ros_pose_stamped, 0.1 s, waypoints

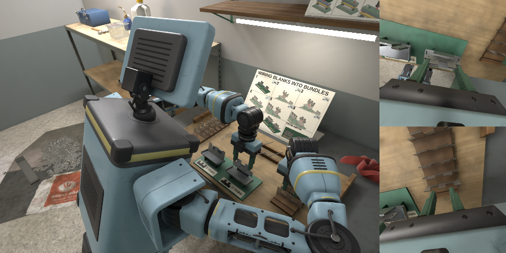R 468 -316 87, -1 0 -100, 12 -99 -1, 32. L 409 -129 122, -12 -2 -99, 11 -99 0, 64. Base. Camera -71 -578 800, 39 70 -60, 83 -55 -10
right_pose: {position: {x: 0.4679, y: -0.3157, z: 0.0868}, orientation: {x: -0.998, y: -0.061, z: 0.003, w: 0.002}}
right_gripper: {position: 0.0320}
left_pose: {position: {x: 0.4089, y: -0.1285, z: 0.1220}, orientation: {x: 0.996, y: 0.057, z: -0.063, w: 0.004}}
left_gripper: {position: 0.0640}
base: {forward: 0.0000, left: 0.0000, turn_left: 0.000}

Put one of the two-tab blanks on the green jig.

right_pose: {position: {x: 0.4678, y: -0.3153, z: 0.0851}, orientation: {x: -0.998, y: -0.061, z: 0.003, w: 0.005}}
left_pose: {position: {x: 0.4096, y: -0.1278, z: 0.1193}, orientation: {x: 0.996, y: 0.057, z: -0.062, w: 0.005}}
left_gripper: {position: 0.0547}
base: {forward: 0.0005, left: 0.0000, turn_left: 0.000}
